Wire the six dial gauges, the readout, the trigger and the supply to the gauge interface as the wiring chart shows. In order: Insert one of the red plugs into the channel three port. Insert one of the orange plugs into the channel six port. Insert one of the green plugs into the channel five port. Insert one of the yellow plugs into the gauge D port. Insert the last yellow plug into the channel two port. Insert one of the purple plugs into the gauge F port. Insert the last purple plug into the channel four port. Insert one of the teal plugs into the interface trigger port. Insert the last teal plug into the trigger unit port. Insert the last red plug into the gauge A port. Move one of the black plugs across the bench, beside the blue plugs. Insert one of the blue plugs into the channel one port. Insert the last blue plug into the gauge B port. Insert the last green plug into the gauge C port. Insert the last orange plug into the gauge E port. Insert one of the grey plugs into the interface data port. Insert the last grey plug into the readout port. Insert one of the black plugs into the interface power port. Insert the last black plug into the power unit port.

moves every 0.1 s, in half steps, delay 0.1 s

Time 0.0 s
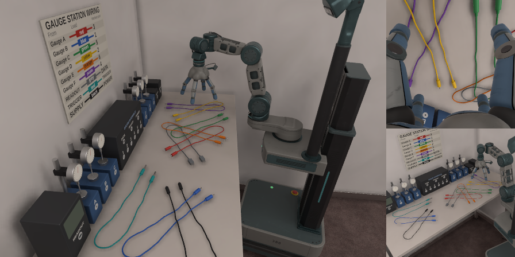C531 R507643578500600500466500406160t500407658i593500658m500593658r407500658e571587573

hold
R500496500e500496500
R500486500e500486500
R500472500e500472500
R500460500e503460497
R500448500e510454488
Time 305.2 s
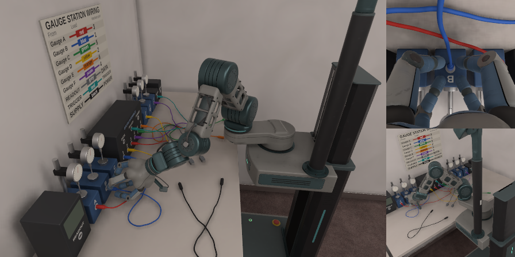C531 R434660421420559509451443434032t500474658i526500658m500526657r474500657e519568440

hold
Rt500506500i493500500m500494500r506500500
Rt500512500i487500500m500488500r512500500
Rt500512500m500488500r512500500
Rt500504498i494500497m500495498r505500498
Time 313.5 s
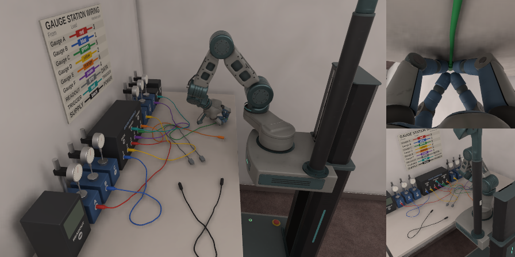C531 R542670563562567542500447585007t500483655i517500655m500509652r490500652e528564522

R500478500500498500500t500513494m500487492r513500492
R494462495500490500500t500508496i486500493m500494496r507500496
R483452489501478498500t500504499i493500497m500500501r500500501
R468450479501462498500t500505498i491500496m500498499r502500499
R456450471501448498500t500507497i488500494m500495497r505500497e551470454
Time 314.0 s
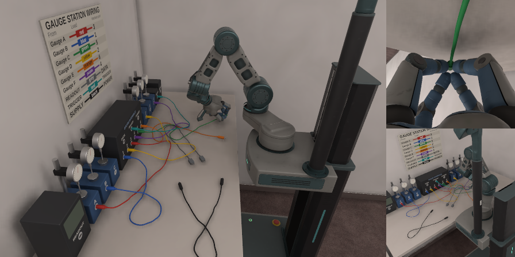C531 R539661561556567549490447584010t500482656i517500656m500511653r489500653e535558516

R449450468500436500500t500510496i485500492m500491495r509500495e566476461
R450454466500432500500t500512495i483500491m500489494r511500494e572482469
R448458462501430498500t500513494i480500489m500487493r513500493e573486478
R446464458501430498500t500515492i478500487m500485491r515500491e574490486
R450472454500430500500i478500487e572492492
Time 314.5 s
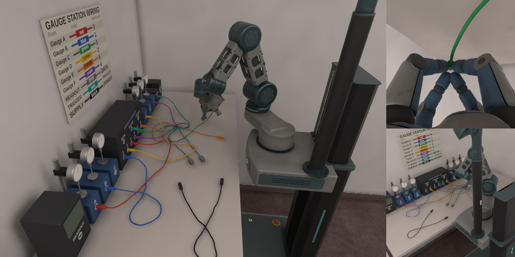C531 R524649553519567572443447563007t500483656i516500655m500509653r490500653e554553509

R451478449498430499500i478500487r515500490e565490500
R452482448498430499500e562488507
R451486446498428499500e561488514
R454486446497430500500e562490520
R454484446497430500500e562490525
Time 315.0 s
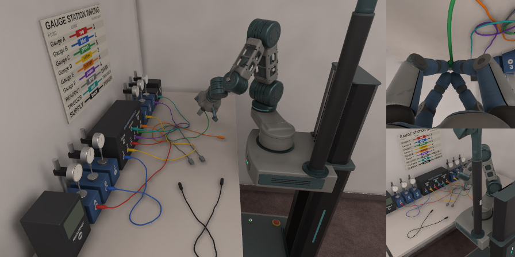C531 R511644540476568570417448522007t500483655i516500655m500509652r491500652e567551510

R454486446498430499500e562492528
R452486448498428499500e564494527
R451488444498428499500e558494527
R453490438497430500500e548496524
R452500426497430500500e530498517
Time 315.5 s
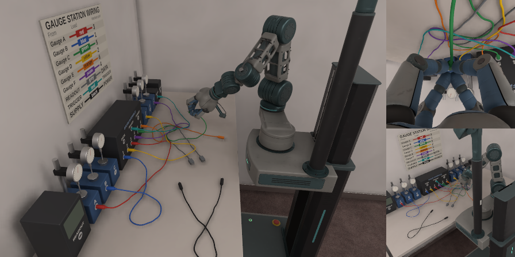C531 R496640523438569536422450462007t500483655i516500655m500509652r491500652e585549518

R452508414499428502500e508500509
R453516404499428502500e486502501
R452520398499428502500e464504499
R453522396497428503500
R452524395496428502500
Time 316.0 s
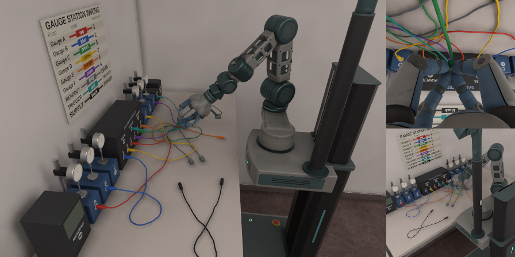C531 R485643500427569496457450425007t500483655i516500655m500509652r491500652e582549518

R450524394496432502500
R450522394497438500500
R450524391497454500500
R447526389497472500500
R448530384499492502500
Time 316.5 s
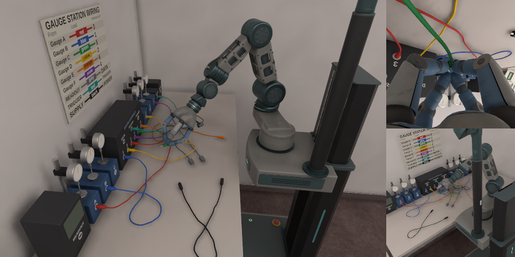C531 R473649470440567456504448414007t500483655i516500655m500509652r491500652e558553516

R448530384500506500500
R450526391500516500500
R452524408500526500500
R460522433500540500500e475534411
R465516458500554500500e487534412
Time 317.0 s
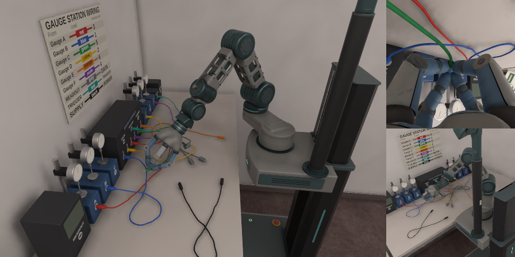C531 R458656440437567461497448414007t500483655i516500655m500509652r491500652e539561493

R464510483499564502500
R456506500500568500500
R446504515500562500500
R441504524498552499500
R440508526500534497500t500512494i482500490m500488493r512500493
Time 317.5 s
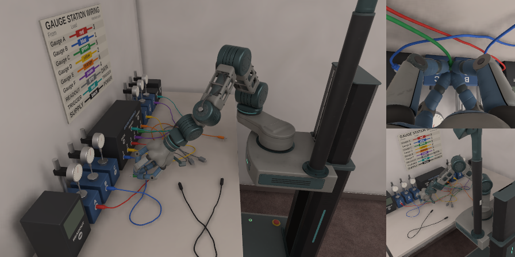C531 R448658438427568495457448426007t500483655i515500655m500509652r491500652e534568477

R447508521501520498500t500510495i484500492m500491495r510500495
R464506512t500505498i492500496m500498499r502500499
R481506505r502500499
R492502501
Ri491500496
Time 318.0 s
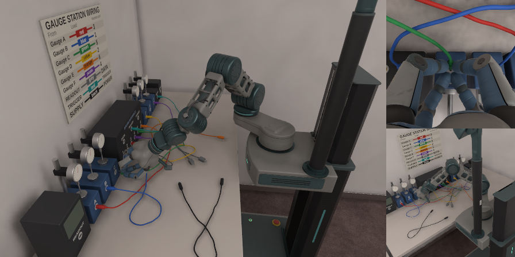C531 R436660442428569508445449434009t500482656i516500656m500511653r489500653e526573472

hold
hold
R500500500499502502500
R497498500499502504500
hold
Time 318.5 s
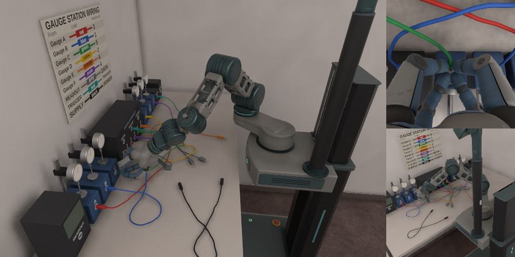C531 R436660442427568508445449435009t500482656i517500656m500511653r489500653e526573472

R497498500500502503500
R494498501
R492498501499500502500
R490498502
R490498502
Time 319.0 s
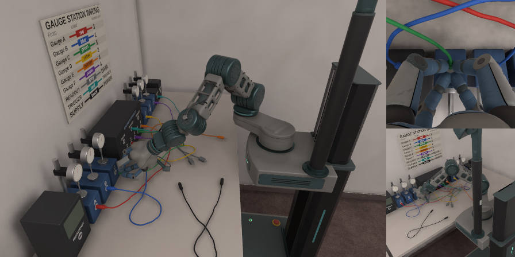C531 R435660442426567508445447435009t500482656i517500656m500511653r489500653e525574471

hold
R496500502t500507497i490500495m500495498r505500498
Rt500509496i487500493m500493496r508500496
Rt500510495i485500492m500490494r510500494
Rt500512494i482500490m500488493r512500493
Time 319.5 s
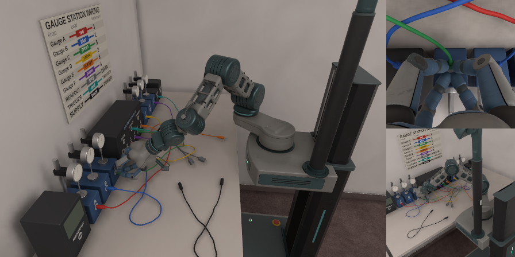C531 R434659442426567508445447435008t500483656i516500655m500510653r490500653e525574471

Rt500514492i479500487m500484490r515500490
R494500501t500515492i478500487m500484490r516500490
hold
R493500502t500514493
R490500502
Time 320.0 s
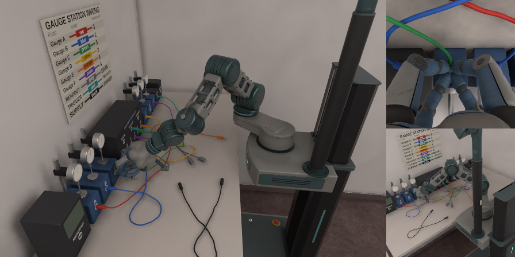C531 R434660442426567508445447435006t500484655i515500655m500509653r491500653e525574471

R490498502
hold
hold
R493500502
hold
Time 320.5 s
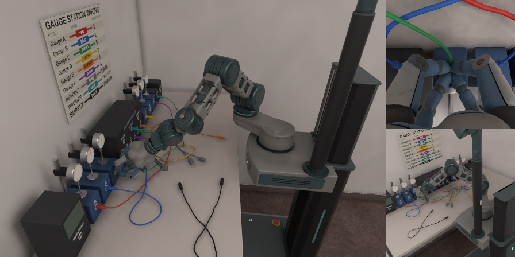C531 R433659442426567508445447435005t500485655i515500655m500509653r491500653e524574471

hold
R497500500
R500500500t500508496i486500492m500491495r509500495
Rt500499500i499500499m500504501r496500501
R502500501t500492502i508500502m500513504r487500504
R503500500t500491502i510500502m500513504r487500504
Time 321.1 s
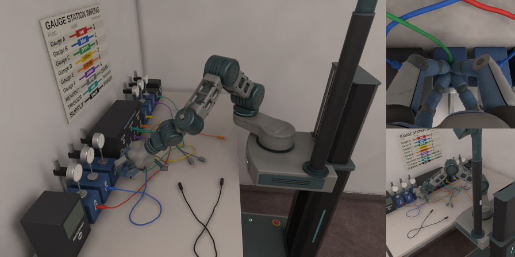C531 R433659442426567508445447435008t500484655i515500655m500512654r488500654e524574471

R506502499502500501500t500491503i511500503m500510503r490500503
R508502499502500507500t500496501
R514504499501500511500t500499501i502500501
R517506498500500513500t500501500i499500500
R514504499501500511500
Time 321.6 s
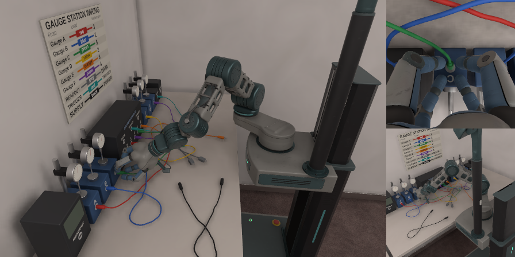C531 R435660442422562508448444435028t500475658i525500658m500523657r477500657e526575470

R507502498502500507500
hold
R500500500
hold
Rt500507500i494500500m500495501r505500501
Rt500505499i496500499m500497499r503500499
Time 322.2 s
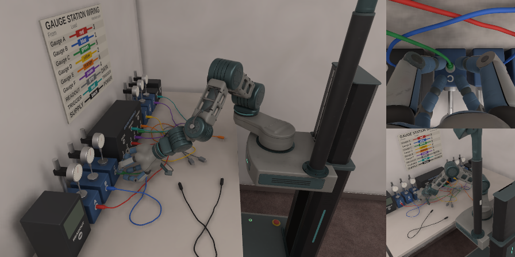C531 R436660442420559509451443434027t500476658i524500658m500523657r477500657e527576468

Rt500511495i484500493m500485493r515500493
Rt500506500i495500500m500495500r505500500
Rt500503501m500499501r502500501
Rt500500502i502500503m500502503r498500503
Rt500501500i498500501m500498501r502500501
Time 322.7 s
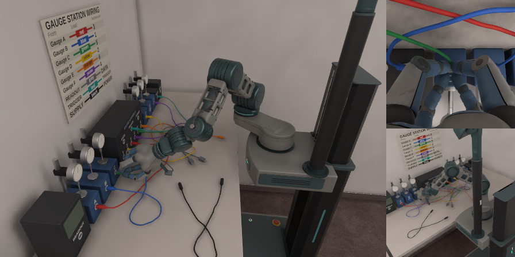C531 R437660442420559509451443434010t500486657i515500657m500516657r485500657e527576468

Rt500506497i492500496m500493496r508500496
Rt500512494i483500491m500483491r517500491
Rm500486492r514500492
Rt500508496i489500494m500490495r510500494
R494500501r510500494
R487500503
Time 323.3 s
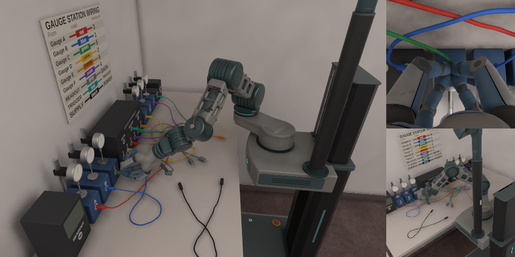C531 R437660442420559509451443434002t500489656i511500655m500510655r490500655e527576468

R481498505t500508496i488500493m500489494r511500494
R475498508t500510495i485500491m500486492r514500492
R471498507t500509496i487500493m500489494r511500494
R470498509t500505498i493500496m500495497r506500497
R471500507t500503499i497500498m500498499r502500499
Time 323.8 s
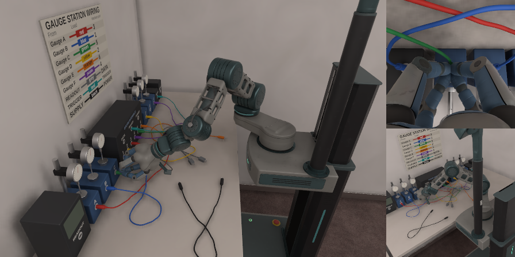C531 R435660442421560509450444434002t500489656i511500655m500510655r490500655e526576469

Rm500498499
Rt500503499
hold
Ri496500499
R483502504t500500499i499500500m500501500r499500500
R486502504t500493500i506500501m500507501r493500501
R495500503t500489501i511500502m500511502r489500502e503512500
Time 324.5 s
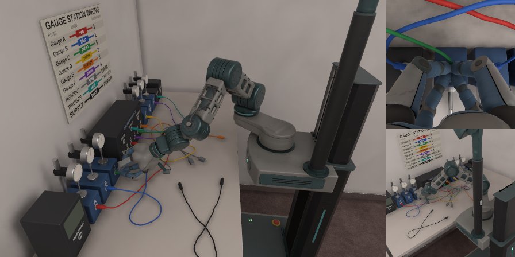C531 R435660442421560509450444434005t500488656i513500656m500512655r488500656e526576469

R504500501t500489502i511500502m500510502r490500502
R514496499i510500502r493500501
R520488498t500498500i505500501
R531478500500502500500i501500500
R545470506500506500500i499500500m500501500
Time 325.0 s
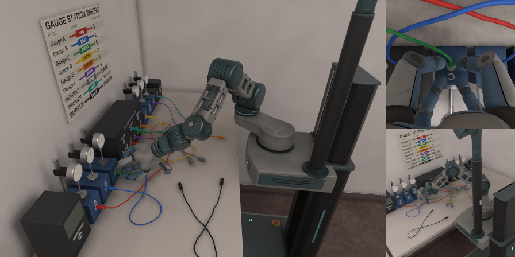C531 R437658443420559509451443435028t500476657i525500658m500523658r477500657e530574470

R562474523500516500500
R575482541498528499500
R579492558500542497500
R575500563500554497500
R568504556500564497500
